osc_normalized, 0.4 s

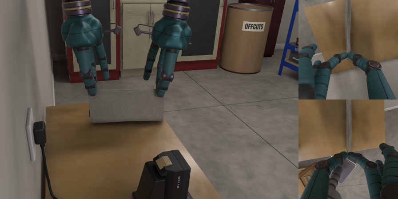R 659 116 997, 8 14 -99, 55 -84 -7, 0, tips 0 -18 233, 37 127 231, 0 11 236, -37 128 230. L 857 238 998, -16 -1 -99, -52 85 8, 0, tips 0 15 233, 37 -128 231, 0 -13 236, -37 -127 231. Camera 271 975 1389, 41 -81 -42, -88 -46 4

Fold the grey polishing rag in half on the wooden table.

[-0.004, 0.002, -0.018, -0.019, -0.010, 0.002, 1.00, 0.000, 0.000, 0.000, 0.000, 0.000, 0.000, 0.000, 0.000, 0.000, 0.000, 0.000, 0.000, -0.002, -0.003, -0.014, -0.021, -0.009, 0.000, 1.00, 0.000, 0.000, 0.000, 0.000, 0.000, 0.000, 0.000, 0.000, 0.000, 0.000, 0.000, 0.000]
